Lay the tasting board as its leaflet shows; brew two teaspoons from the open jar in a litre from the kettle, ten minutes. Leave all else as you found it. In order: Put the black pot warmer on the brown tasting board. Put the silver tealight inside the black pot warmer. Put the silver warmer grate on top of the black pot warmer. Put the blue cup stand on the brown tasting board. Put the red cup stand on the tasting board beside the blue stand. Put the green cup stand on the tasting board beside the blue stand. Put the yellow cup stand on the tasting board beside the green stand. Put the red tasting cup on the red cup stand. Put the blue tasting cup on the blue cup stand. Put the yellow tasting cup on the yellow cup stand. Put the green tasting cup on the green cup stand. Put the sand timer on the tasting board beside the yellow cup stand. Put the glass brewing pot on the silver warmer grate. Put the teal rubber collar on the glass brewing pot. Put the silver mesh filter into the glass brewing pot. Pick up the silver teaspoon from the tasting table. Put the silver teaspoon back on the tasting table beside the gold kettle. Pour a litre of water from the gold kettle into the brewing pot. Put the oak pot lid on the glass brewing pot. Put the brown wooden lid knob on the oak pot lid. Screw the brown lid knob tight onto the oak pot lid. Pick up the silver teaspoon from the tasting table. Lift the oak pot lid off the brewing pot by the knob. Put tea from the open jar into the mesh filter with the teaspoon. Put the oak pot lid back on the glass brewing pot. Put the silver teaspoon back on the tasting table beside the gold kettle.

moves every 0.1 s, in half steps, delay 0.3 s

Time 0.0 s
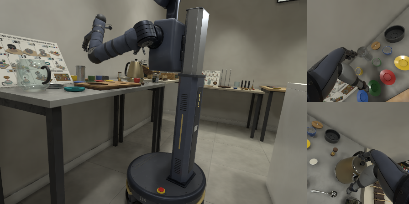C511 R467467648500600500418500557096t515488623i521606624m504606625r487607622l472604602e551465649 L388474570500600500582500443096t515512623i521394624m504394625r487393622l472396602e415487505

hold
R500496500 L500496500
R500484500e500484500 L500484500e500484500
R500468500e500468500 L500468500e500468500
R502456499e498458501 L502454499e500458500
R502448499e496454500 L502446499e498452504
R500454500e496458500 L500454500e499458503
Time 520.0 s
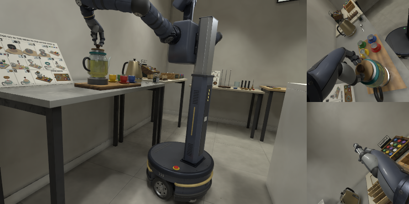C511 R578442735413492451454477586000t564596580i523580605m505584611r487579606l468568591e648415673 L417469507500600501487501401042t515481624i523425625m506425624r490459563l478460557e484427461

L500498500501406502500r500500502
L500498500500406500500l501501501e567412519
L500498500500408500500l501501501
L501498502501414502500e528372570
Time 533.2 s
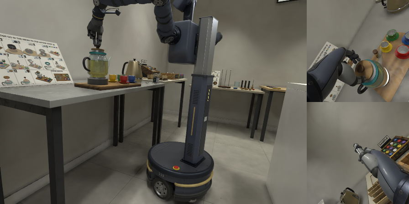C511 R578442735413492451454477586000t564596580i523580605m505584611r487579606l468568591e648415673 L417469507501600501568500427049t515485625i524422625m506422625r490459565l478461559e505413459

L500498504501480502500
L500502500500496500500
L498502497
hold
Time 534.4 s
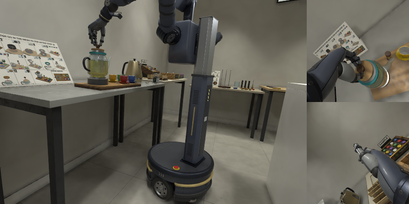C511 R578442735413492451454477586000t564596580i523580605m505584611r487579606l468568591e648415673 L417469508499600501590501457022t515472625i524435626m506434626r490459566l478461559e508396467

L501506497500516500500t501491498i499505499m500506499l500500497
L500508500500524500500t500493499m500507499r500500498
L498510501499534498500t499494499
L500510500499560498500t499493498i500504499
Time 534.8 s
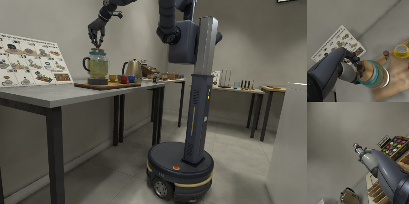C511 R578442735413492451454477586000t564596580i523580605m505584611r487579606l468568591e648415673 L417469507499600502585502447017t516468624i523436625m506435625r490459563l479461557e508403463

L501512497499590498500e446588477
L499512498499604498500
L500510500497608499500
L500510500498610501500
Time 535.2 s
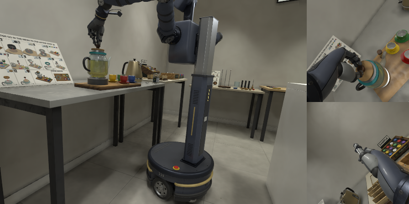C511 R579442735413491451454477586000t564596580i523580605m505584611r487579606l468568591e648415673 L417469508499600501562502422016t514468624i524438625m506436626r490459562l478461556e505413459

L500510500500610500500
L500510500497610499500t502492499i500502500
L500510500497606499500
L499506498498572497500
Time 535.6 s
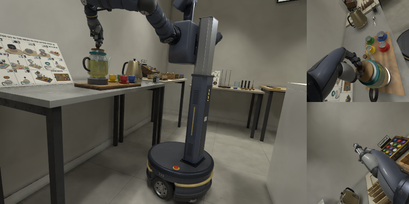C511 R578442735413492451454477586000t564596580i523580605m505584611r487579606l468568591e648415673 L417469508498600502475501403016t514469624i524439625m506437626r490459562l478461556e482430462

L499504498498528497500t502492498m500504498
L500504500t500497499i500501500m500502499
L502504499499494498500t499501500i500500499m500499500
L500504500499480498500t499502500i500498500m500498500
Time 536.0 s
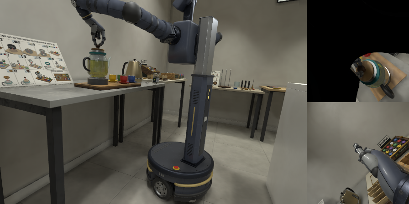C511 R578442735413492451454477586000t564596580i523580605m505584611r487579606l468568591e648415673 L417469508499600502430501428016t515469625i524439625m507437626r490459562l478461556e469437469

L500504500500468500500t500503500i500496500m500496500
L502504499500444500500t500504500i500495500m500495500
L501502497499420498500t501510500i500489500m500491500r500500502l500500501
L501500497502410499500t502516499i500485500m500488500l500500502
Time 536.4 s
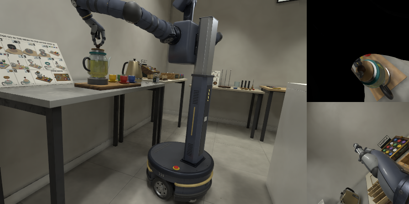C511 R578442735413492451454477586000t564596580i523580605m505584611r487579606l468568591e648415673 L417469508499600502440501420020t513471625i524437625m507435626r490459562l478461556e472435467

L502498499502406499500t501511499i500489500r500500502
L500498500502404499500t501505500r500500502l501500502
L500500500500404500500
L500500500500406500500t500499500r500500502
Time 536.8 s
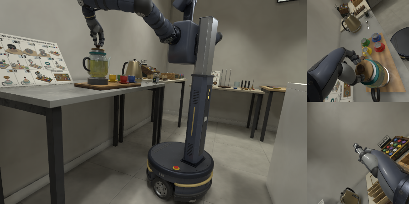C511 R578442735413492451454477586000t564596580i523580605m505584611r487579606l468568591e648415673 L417469507500600501500501400048t515485624i524422625m507423626r490459564l478461558e488427460

L500498500501406502500t500499500
L500498500501408502500e558400528
L502498499501412502500
L501500502501436502500
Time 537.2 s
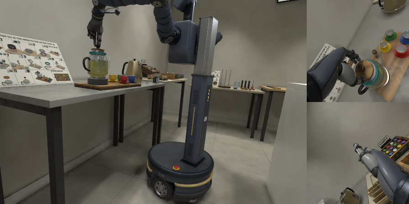C511 R578442735413492451454477586000t564596580i523580605m505584611r487579606l468568591e648415673 L417469507500600500559500419049t515485624i524421625m507422626r490459566l479461559e500419458

L500500504501472502500
L498500501
hold
hold
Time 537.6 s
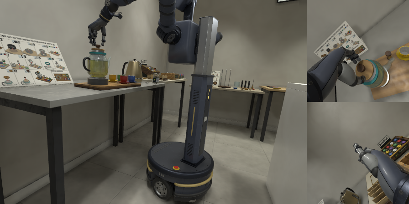C511 R579442735413491451454477586000t564596580i523580605m505584611r487579606l468568591e648415673 L417469508499600501592501461049t515485624i524421625m507421626r490459566l479461559e509397467

hold
L501500502500504500500t500495500i500505500m500506500
L501500502500508500500t500488500i500512500m500513500
L499500498500510500500t500488500m500513500
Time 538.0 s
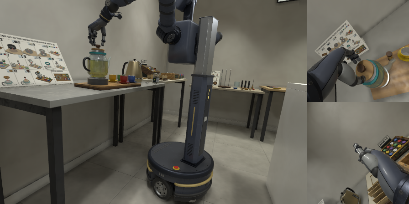C511 R578442735413492451454477586000t564596580i523580605m505584611r487579606l468568591e648415673 L417469507499600501592501462049t515485624i524421625m507421626r490459566l479461559e509395468

L499500498500510500500t500489500i500511500m500513499
L500500500500508500500t500490500i500511500m500506499
L500500500500510500500i500509500m500503500
L502502499500514500500t500494497i499500499m499503498r500500499
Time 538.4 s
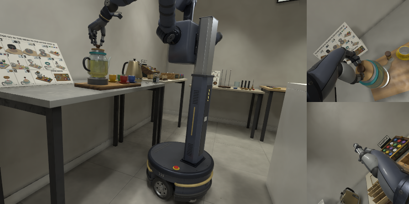C511 R578442735413492451454477586000t564596580i523580605m505584611r487579606l468568591e648415673 L417469507499600501589501455023t515473625i524434625m507436626r490459566l479461559e509399465

L502506499500518500500t501494497r500500498l500500498
L499510498499524498500t501496498r500500497
L499508498499538498500i499501499r500500497l500500498
L500508500500566500500e465576475
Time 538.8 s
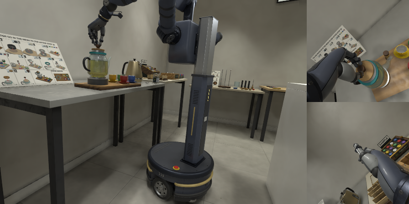C511 R578442735413491451454477586000t564596580i523580605m505584611r487579606l468568591e648415673 L417469508499600501584502447018t515470624i524436625m506437625r490459565l479461559e508404462

L500508500500594500500e443584481
L499508498498606501500
L498508501498610501500
L500508500497610499500
